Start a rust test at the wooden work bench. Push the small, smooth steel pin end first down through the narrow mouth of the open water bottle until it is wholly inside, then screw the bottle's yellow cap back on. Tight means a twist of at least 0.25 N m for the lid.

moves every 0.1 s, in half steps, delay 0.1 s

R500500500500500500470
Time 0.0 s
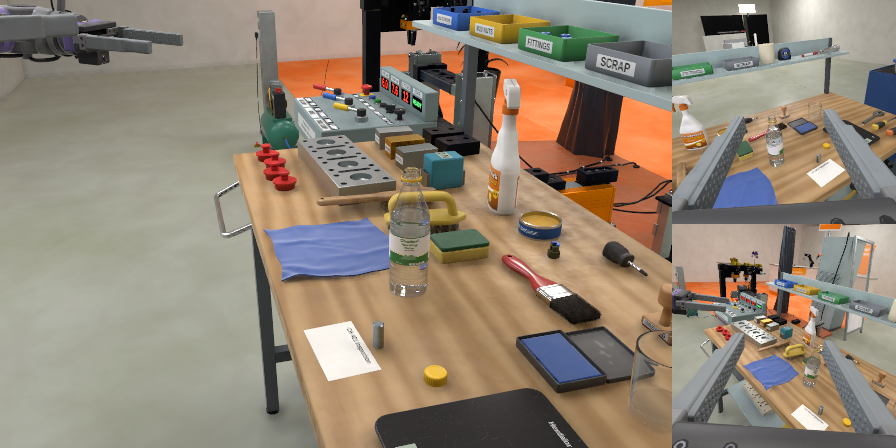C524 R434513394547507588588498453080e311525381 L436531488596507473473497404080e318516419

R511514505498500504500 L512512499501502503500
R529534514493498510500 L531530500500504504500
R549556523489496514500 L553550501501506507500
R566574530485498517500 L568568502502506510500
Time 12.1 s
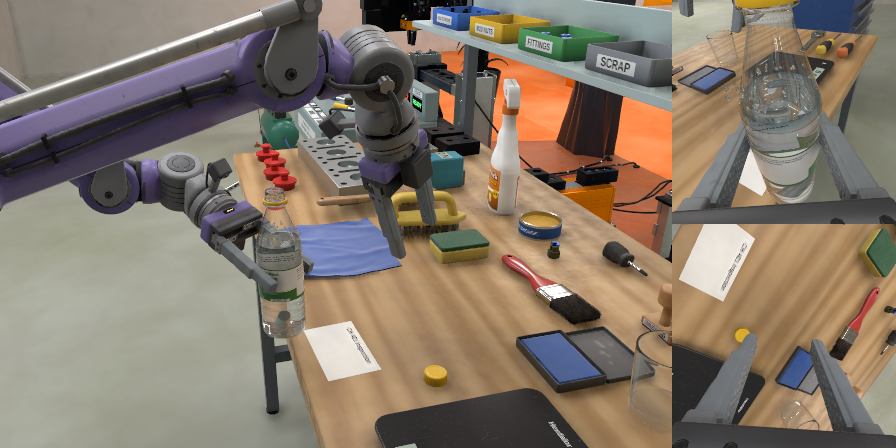C524 R525589428522593528557464574055e414547379 L479602433571534439435501424059e359519452

R521580461470440492500 L467526486
R518582467472438493500 L489520495
R516582472472438493500
R511582481471438495500
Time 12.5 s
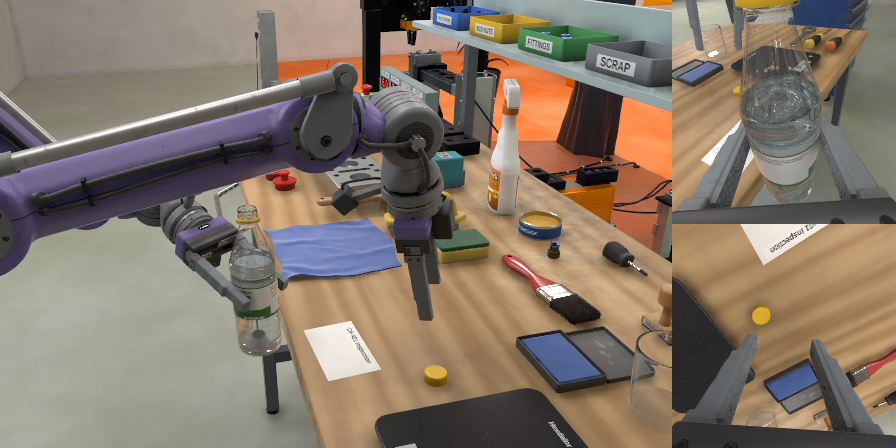C524 R529607420518597517514480597055e419554379 L475606431571534438434500425059e359519452

R508580488473438496500
R505574494477442498500
R504564497480452499500
R500538500487472498500
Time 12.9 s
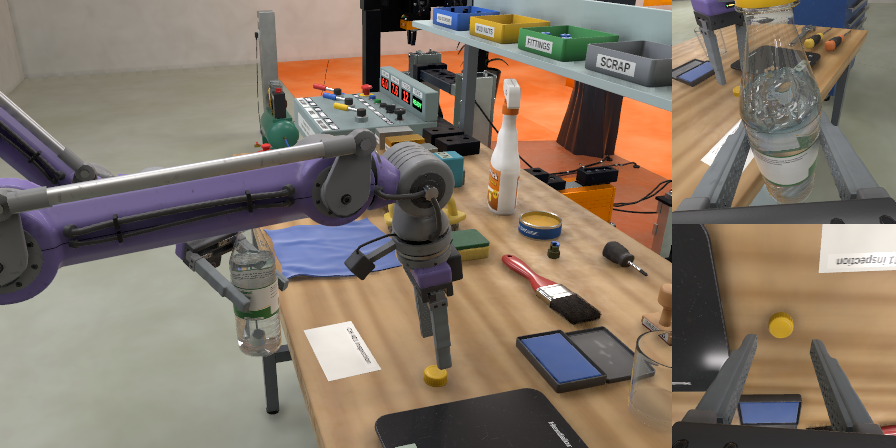C524 R531624419515599507472498596055e423562382 L475606431571535438434500425059e359519452

R500512500496490500500
hold
R501498498500500500500
R501502498
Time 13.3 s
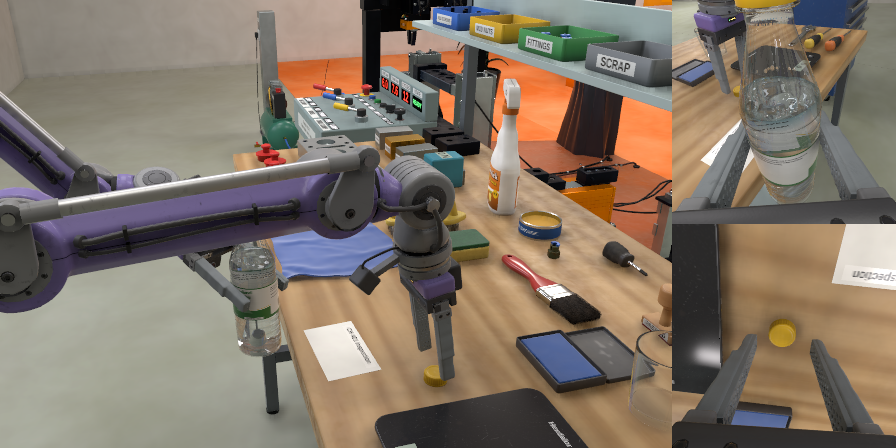C524 R531625419514599505468500595055e423563382 L475606431571534438434500425059e359519452

R501510498
R501520498
R501524498
R503522499500502500500
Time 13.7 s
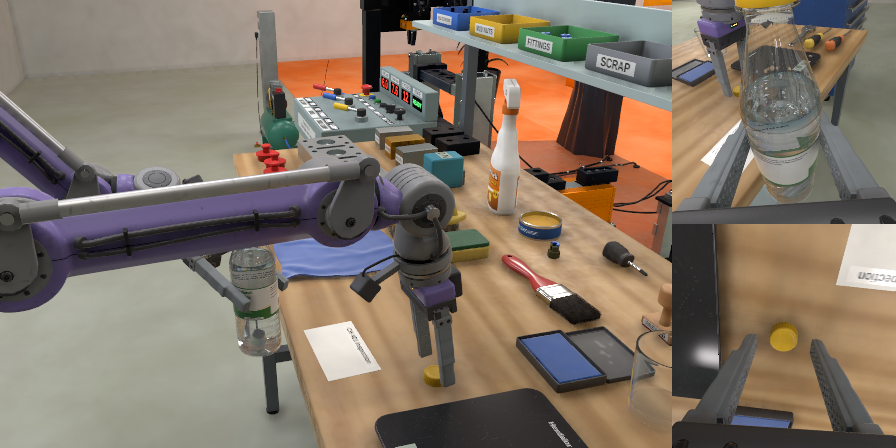C524 R531629418515599505468500595055e423563382 L475606431571534438434500425059e359519452

R503514499
hold
hold
R498498499500500500460
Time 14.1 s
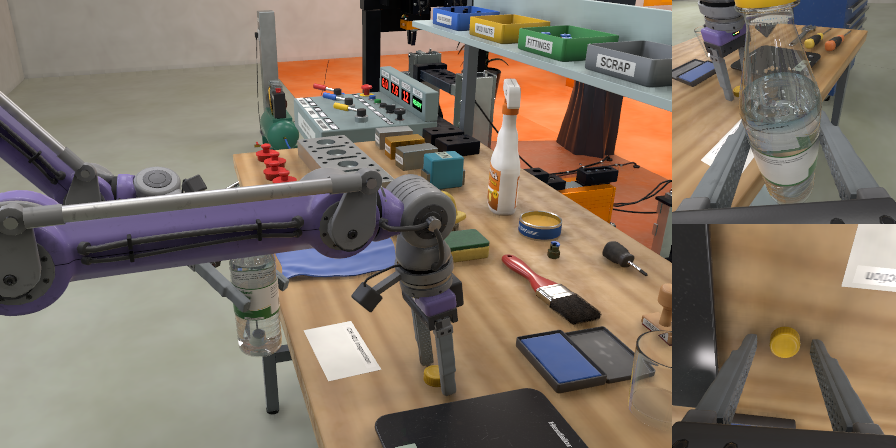C524 R531631418515599505469500595055e423564382 L475606431571534438434500425059e359519452

R498498499500500500460
R500500500500500500460
R500500500500500500460
R500500500500500500465
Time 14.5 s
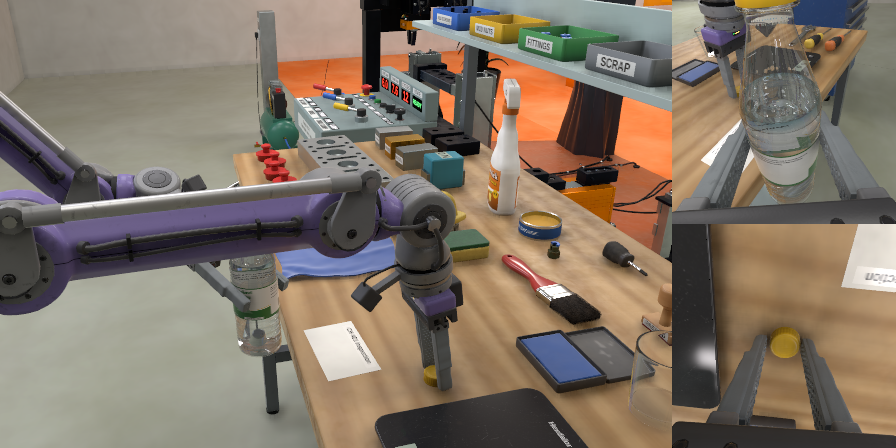C524 R531631418515599505469500595031e423563382 L475606431571534438434500425059e359519452

hold
hold
hold
hold
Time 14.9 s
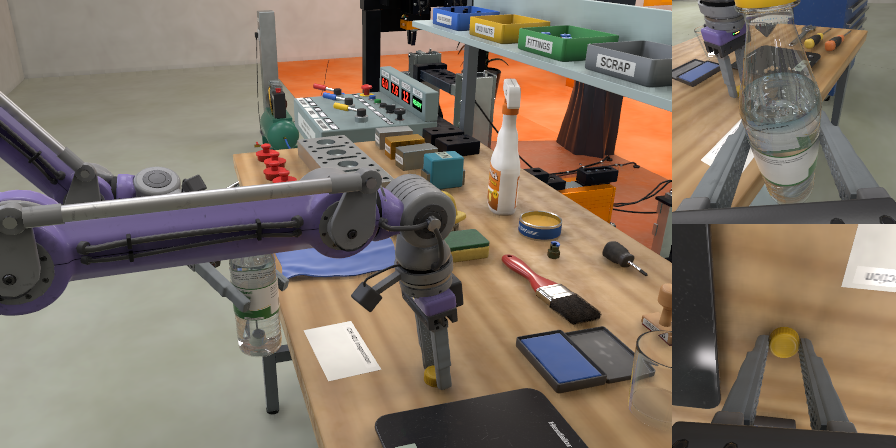C524 R531631418515599505469500595031e423563382 L475606431571534438434500425059e359519452

hold
R497474501499482497500
R495446502500462496500
R483424507499444497500
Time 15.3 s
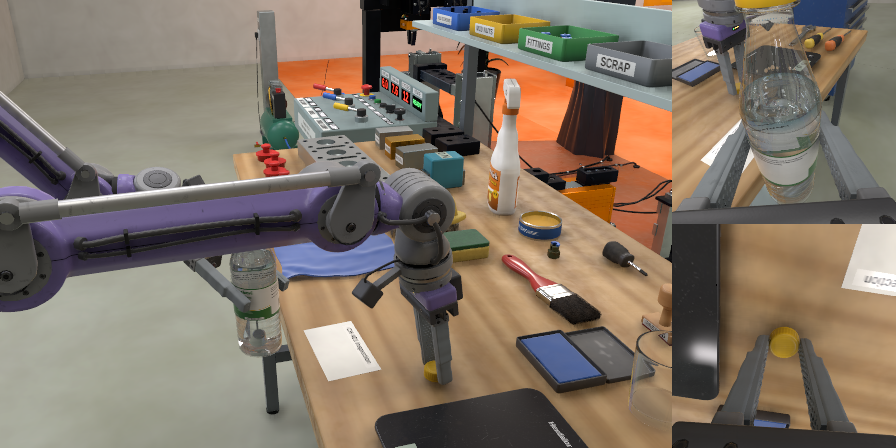C524 R531625418515599507456501590031e422561382 L475606431571534438434500425059e359519452

R470416512500434500500
R456414517499428502500
R448418520499428502500
R440422522499428502500
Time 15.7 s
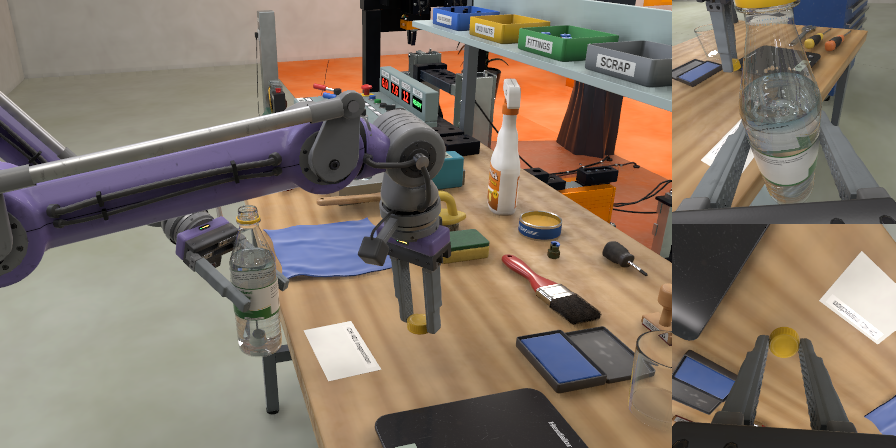C524 R522607422510599513417501556031e418554381 L475606431571534438434500425059e359519452

R436424522499428502500
R433426523499428502500
R432430521499426502500
R431432520502426501500
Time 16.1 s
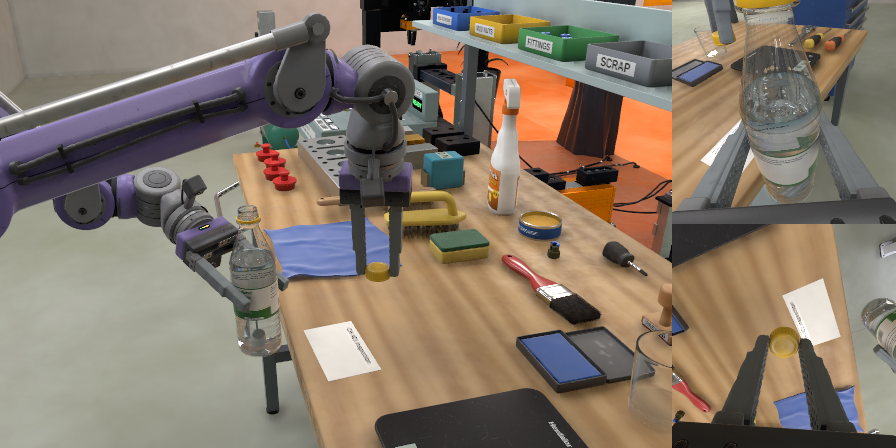C524 R508591426501599515400500505031e412546381 L475606431571534438434500425059e359519452

R429432519502428501500
R427430518500428500500
R426432515500428500500
R426436515500428500500
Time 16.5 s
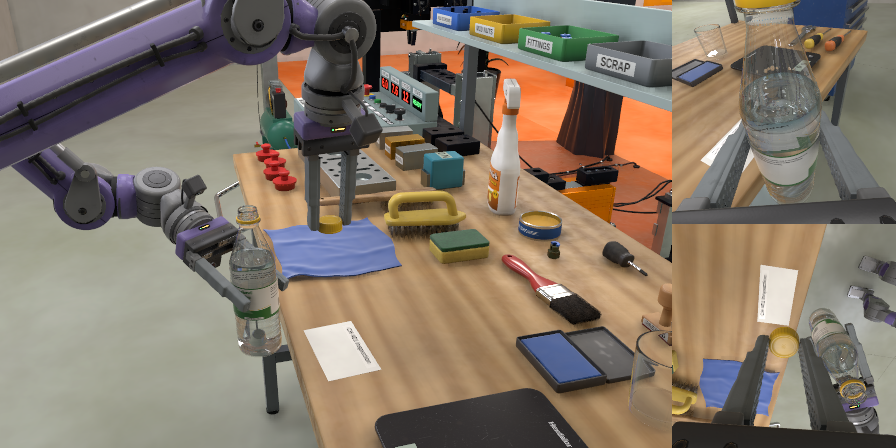C524 R492576430493599514412500452031e406539382 L475606431571534438434500425059e359519452

R428442516501428498500
R429452514503428499500
R434464513502428501500
R443482512500428500500
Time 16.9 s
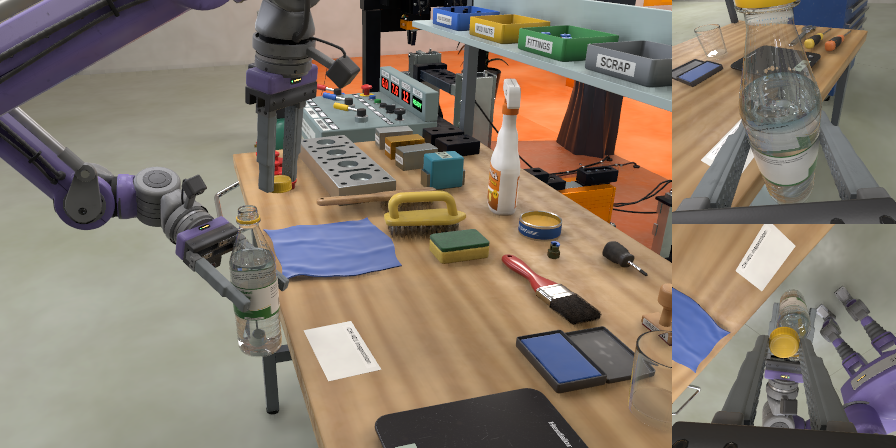C524 R477565433487599509450502414031e399533382 L475606431571534438434500425059e359519452

R452500512500428500500
R468522507499432502500
R483534503499440502500
R494526499499464502500
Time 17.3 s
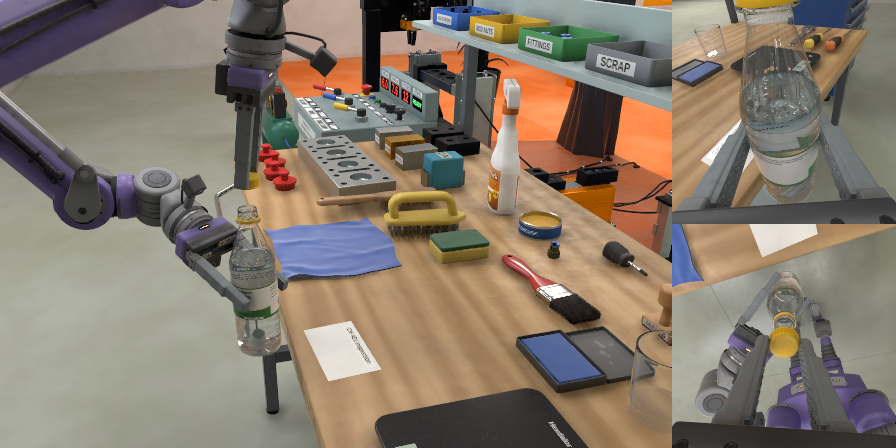C524 R470569435484599501498501400031e394529382 L475606431571534438434500425059e359519452

R498508499500488500500
R500500500
hold
R500502500503500499500
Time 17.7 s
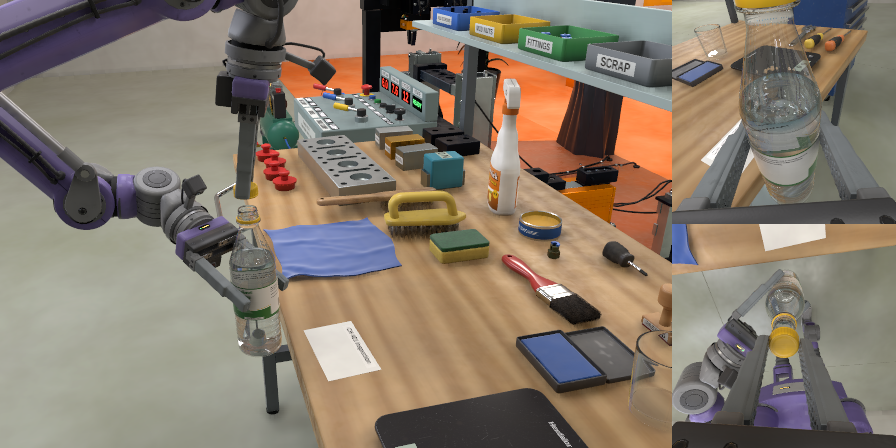C524 R469570435484599501503501400031e393529382 L475606431571534438434500425059e359519452

R498508499512500497500
R497512496526500492500
R498514495533500491500
R499514497530500492500
